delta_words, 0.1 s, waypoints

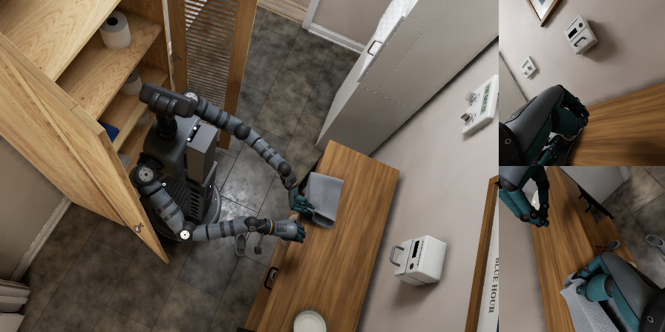R 479 1534 435, 91 17 -38, -38 70 -61, 2, tips 9 36 125, 21 52 126, 4 54 128, -13 49 123, -27 49 109. L 406 1474 289, 69 71 -17, -72 69 -3, 0, tips 14 -42 123, 21 -51 125, 4 -50 125, -13 -51 122, -28 -52 109. Camera 2402, 12 92 38, 99 -13 0

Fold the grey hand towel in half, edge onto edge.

R up 4 near 1 tipaway 0 close 2t506504498i500504500m500504497r501506499l498510501 L left 1 tipaway 0 open 1t501497499i500503499m500500500r500500500l500500500
